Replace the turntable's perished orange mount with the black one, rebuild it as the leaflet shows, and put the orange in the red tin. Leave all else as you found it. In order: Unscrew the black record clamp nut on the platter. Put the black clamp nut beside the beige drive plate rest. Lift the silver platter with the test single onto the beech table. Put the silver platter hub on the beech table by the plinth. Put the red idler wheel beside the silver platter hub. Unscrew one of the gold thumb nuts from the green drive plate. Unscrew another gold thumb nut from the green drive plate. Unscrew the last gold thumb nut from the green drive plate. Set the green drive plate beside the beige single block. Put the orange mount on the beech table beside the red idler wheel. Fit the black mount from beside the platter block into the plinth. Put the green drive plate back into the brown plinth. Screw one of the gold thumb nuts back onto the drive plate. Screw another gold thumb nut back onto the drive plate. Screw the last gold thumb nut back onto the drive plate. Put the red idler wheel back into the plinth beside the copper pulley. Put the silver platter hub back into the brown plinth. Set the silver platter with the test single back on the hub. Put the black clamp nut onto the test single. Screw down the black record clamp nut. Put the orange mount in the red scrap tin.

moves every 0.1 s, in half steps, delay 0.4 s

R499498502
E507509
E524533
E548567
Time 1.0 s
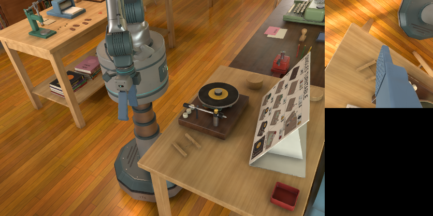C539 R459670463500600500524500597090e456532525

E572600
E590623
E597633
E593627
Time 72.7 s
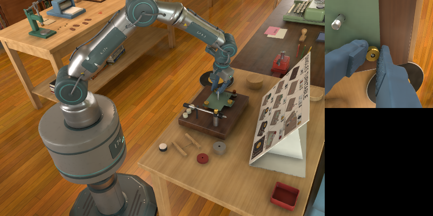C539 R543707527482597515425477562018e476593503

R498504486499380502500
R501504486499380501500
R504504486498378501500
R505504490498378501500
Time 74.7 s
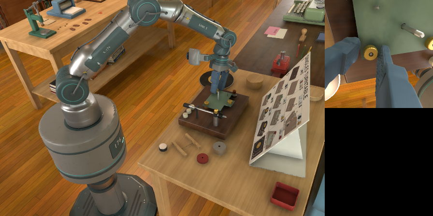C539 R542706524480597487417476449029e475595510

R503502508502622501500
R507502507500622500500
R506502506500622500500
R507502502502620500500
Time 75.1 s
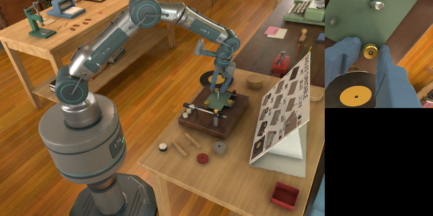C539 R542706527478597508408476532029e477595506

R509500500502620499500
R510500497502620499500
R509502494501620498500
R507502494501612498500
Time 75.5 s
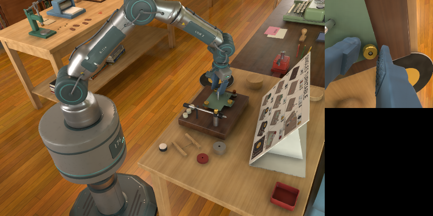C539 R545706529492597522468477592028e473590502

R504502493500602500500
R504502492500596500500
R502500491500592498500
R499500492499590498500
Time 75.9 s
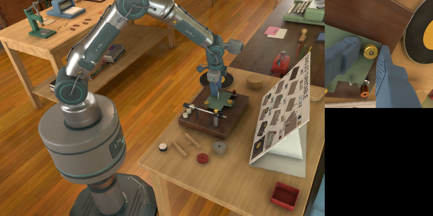C539 R548706528514597519558476578029e467583501

R499500491499590498500
R501502492500592497500
R498502490501594498503
R495502493501600498503
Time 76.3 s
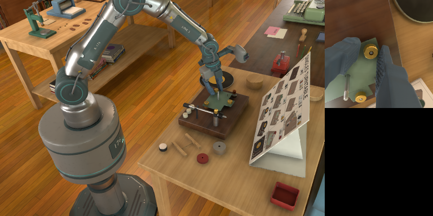C539 R549706526522597507592476530029e465581504

R493500491501602498494
R491498492500568498500
R494498494500526500483
R496500498498504500500
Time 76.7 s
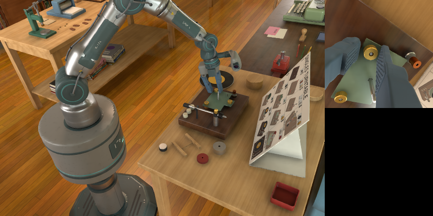C539 R549707524521597489587477456032e465583509

R496500501
R496500501500500500500
R496500501
hold
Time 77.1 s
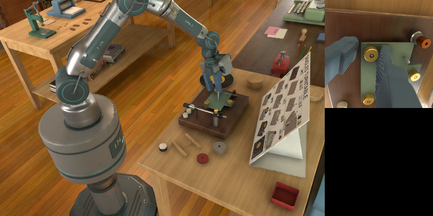C539 R548707523517597483569476432032e466584510

hold
R498500500500500500493
R498500500500500500504
hold
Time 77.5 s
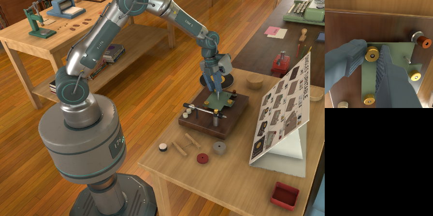C539 R548707523517597483569476432019e466585511

hold
R501500504500454498500
R503500508500410498500
R500500508500398498500
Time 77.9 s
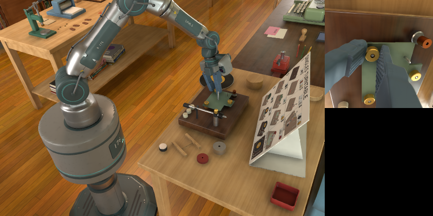C539 R548707523517597483569477432019e466585511

R499500508498404498504
R497500507498408499500
R496500507500410500500
R494500508501410498500
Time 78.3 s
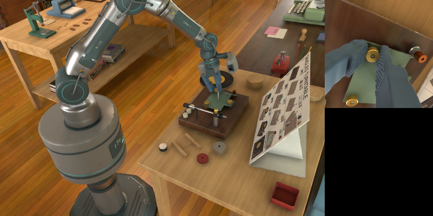C539 R549707524523597494593476473018e464582508

R492500506500408497500
R491500505499406498500
R491500505499404498500
R489500504500394500500
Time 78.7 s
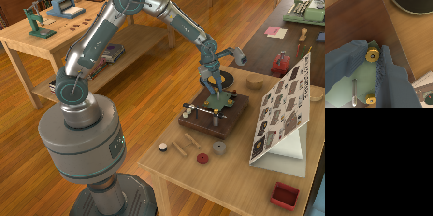C539 R548707527522597509590476537018e465581504

R486500502502384500500
R486500501502380500500
R486500498503378499500
R485500497501378498500
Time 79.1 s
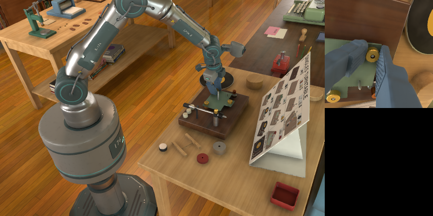C539 R547707528513597520552476582018e466583502

R486500493502378499500
R488500491501378502500
R489502489501378502500
R491502488500378500500
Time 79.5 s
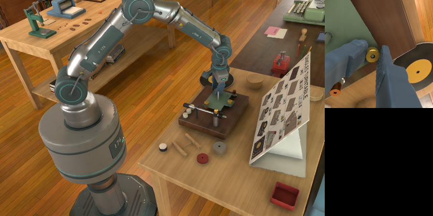C539 R545707528492597522469476592018e472588500

R494502487500378500500
R497502486500380500500
R499502487499380502500
R502502487498378501500
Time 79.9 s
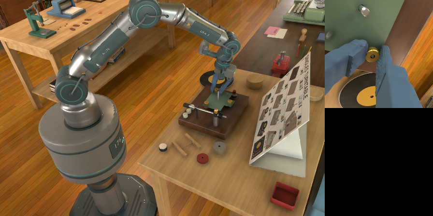C539 R543707526477597505406477523018e477595505

R503502489499378503500
R506502490499378502500
R508502494498378500500
R507502495498378500500
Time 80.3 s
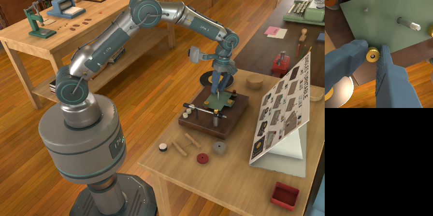C539 R543707524480597488416477451018e477596509

R508500497499384502514
R504500498499422502505
R499498496499474501510
R491496494498538501500
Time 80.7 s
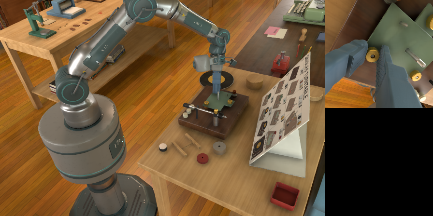C539 R545707522498597476486476404018e472592513

R486498495500590500500
R485500498500616500500
R486500499500622500500
R483498504500622500500
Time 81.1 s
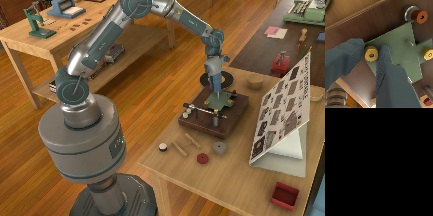C539 R546707522506597477525476406025e469588512

R484496509500620500500
R488496512500620500500
R490500511500620502500
R495500509503620501500
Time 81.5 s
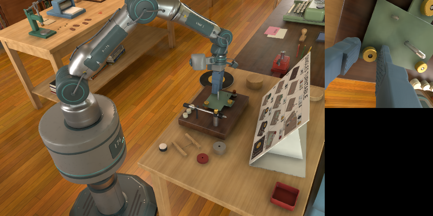C539 R544707522487597480447476419028e473593512

R498502510503620500500
R500502510502620501500
R502502510501622503500
R505502507502622502500
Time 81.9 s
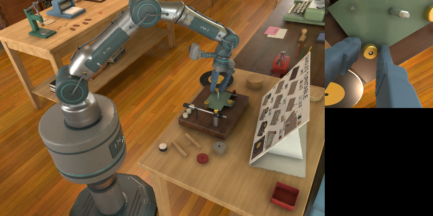C539 R542706526477597497403476490028e477596508

R506502506500622500500
R509502504500620500500
R510502502502620499500
R510502497502620499500
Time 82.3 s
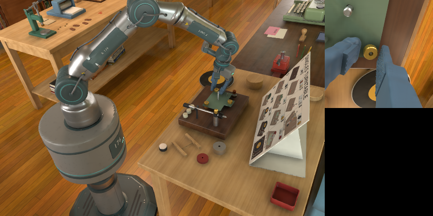C539 R543706528483597517431476569028e475593503

R509502494501620498500
R506502492501612498500
R504502491500602500500
R504502492500596500500
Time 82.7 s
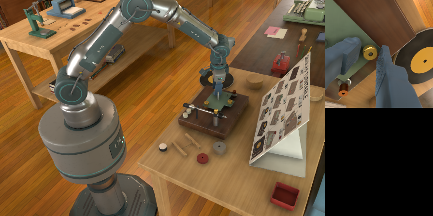C539 R546706529502597524511476597028e471587501

R503502491500592498500
R499502492499590498500
R498502492499590498500
R498502491499592498500
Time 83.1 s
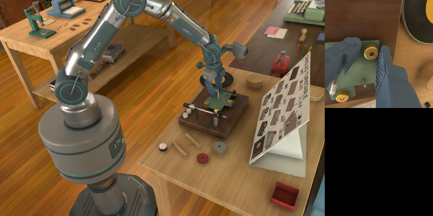C539 R549706527518597515577476559028e466582502

R498502490500594497503
R495502493501600498503
R492502488501602498495
R491498492498568498500
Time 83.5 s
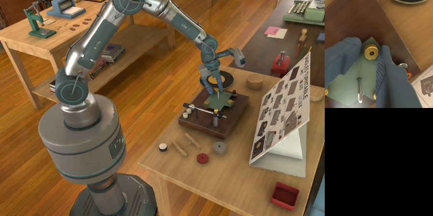C539 R549706524523597499597477498028e464581506

R492498496498526500484
R494500499
R496500501500500500500
hold
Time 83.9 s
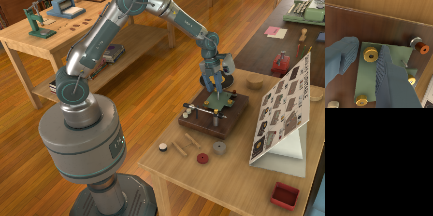C539 R548707523518597484572476435030e466584510

R496500501500500500493
hold
R496500499500500500504
R496500501500494500500
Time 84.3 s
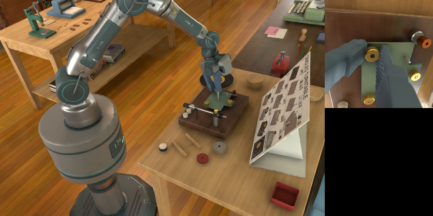C539 R548707523517597483569476432020e466584511

R498500502500458500500
R501500508500416498500
R500500508500400498500
R498500510498404498500
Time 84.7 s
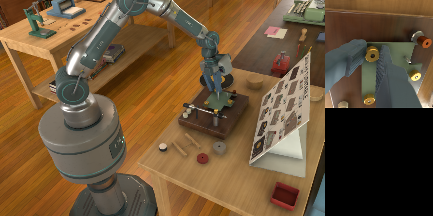C539 R548707523517597484569476432019e466584511

R496500509498410499504
R495500509498410499500
R494500508501410498500
R491500508501408499500
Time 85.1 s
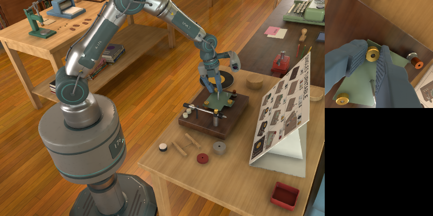C539 R549707524523597496595476480019e464582508

R490500506499406498500
R488500507499402498500
R485500506500394500500
R484500503500386500500
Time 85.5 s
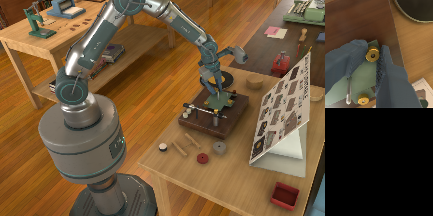C539 R548707527520597513583476550018e465581503

R484500502502380500500
R482500497502378501500
R483502496502378501500
R485502492501378501500
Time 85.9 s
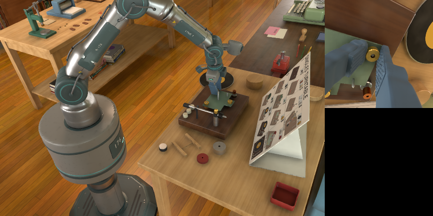C539 R547707528509597522535477591018e467583501

R485502490500378500500
R488502487500378500500
R491502487500378502500
R492502485500378502500
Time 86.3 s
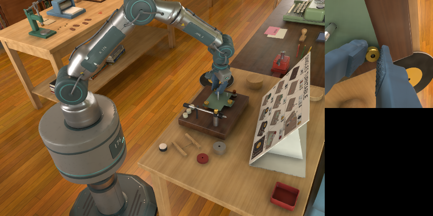C539 R544707528486597519442476578018e475591502

R495502485500380500500
R499502484499380502500
R501502486499378501500
R504502486498378501500
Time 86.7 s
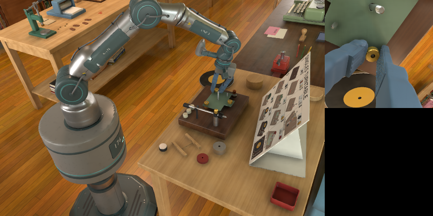C539 R543707526477597503404476515018e477595505

R505502490498378501500
R507502491498378502500
R509502495498378502500
R510502497497382501515
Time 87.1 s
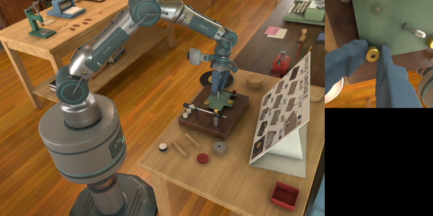C539 R544707523485597482435477427018e475595511

R507502497498418499505
R501500496500468500510
R492500496498532501500
R488500496498586501500
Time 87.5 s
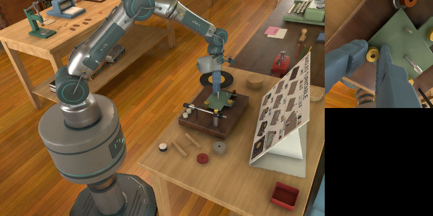C539 R546707522502597476505476403018e471591513

R486500496500614500500
R484500498500620500500
R483500503499620502500
R484498509500620500500
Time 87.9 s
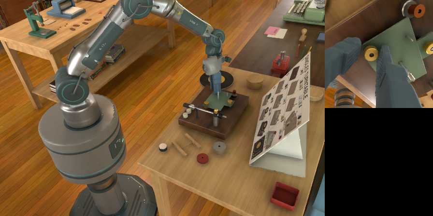C539 R545706522500597476501476403028e471590512

R488496512500620500500
R490498509502620502500
R494500505501620502500
R495502504501620502500
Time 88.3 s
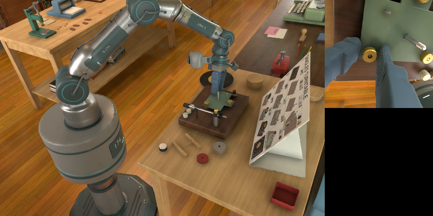C539 R543707523482597484425476439029e475595511

R500502510502620501500
R501502507502622501500
R504502507502622500500
R506502506502622500500
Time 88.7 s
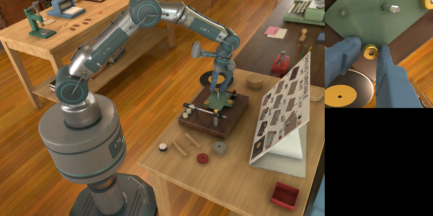C539 R542706527477597504405477519028e477595506

R509502504502620500500
R509504500502620499500
R508502497500620500500
R507502495500620500503
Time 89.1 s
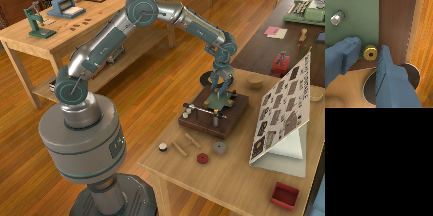C539 R544706529489597521455476586028e473590501

R506504496501614498503
R503504495500604498503
R498506492500582498493
R495506497500546498500
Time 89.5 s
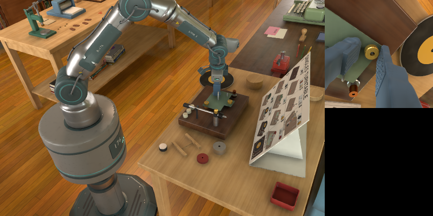C539 R547706528506597523528477593028e470585500

R492506500500514500484
R493508503502502499500
R492504501502486499500
R491504504500448500500
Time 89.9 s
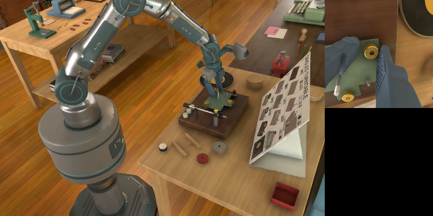C539 R549706527520597513580476555030e465582502

R487504505500416500493
R487504505500396500500
R484504502500384500500
R484504501500378500500
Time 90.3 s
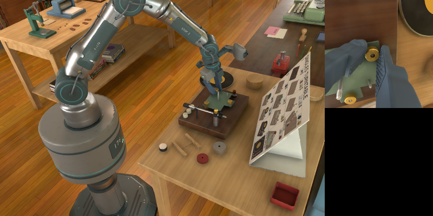C539 R548707527519597515577476559019e465581503

R483504499503378499500
R484504495503378500500
R486504494500378500500
R486504492500378500500
